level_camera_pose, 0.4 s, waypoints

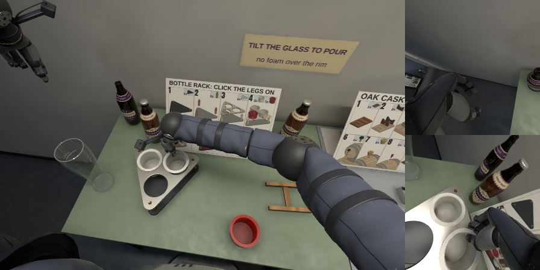R -112 637 374, 16 97 -20, -50 25 83, 0, tips 16 41 123, 24 55 125, 3 52 125, -10 43 56, -22 41 51. L -470 369 483, 0 99 -12, 66 -9 -75, 31, tips 15 -24 124, 24 -69 125, 7 -70 126, -10 -40 66, -22 -39 59. Base. Head 9 54. Camera 1599, 0 81 58, 100 0 0
R472659343516597480450525583000t500500500i500500500m500500500r500500500l500500500 L382592371500599488566491425031t500500500i500500500m500500500r500500500l500500500 B500500500 E500500

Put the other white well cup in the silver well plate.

R472662344516597481451525583000t503526487i496486494m502485491 L383592371501599488565491424031i500499500 E498500
